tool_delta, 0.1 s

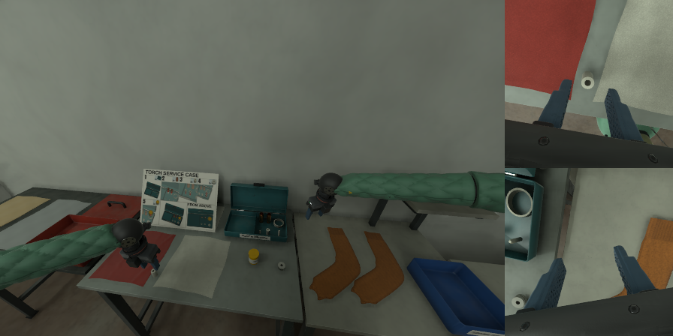R 289 575 576, -7 98 20, 95 1 30, 59. L -394 648 381, 2 100 9, 99 0 -14, 42. Camera 717, 0 49 87, 100 0 0

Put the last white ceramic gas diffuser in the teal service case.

R500500500 L500500504500500500503
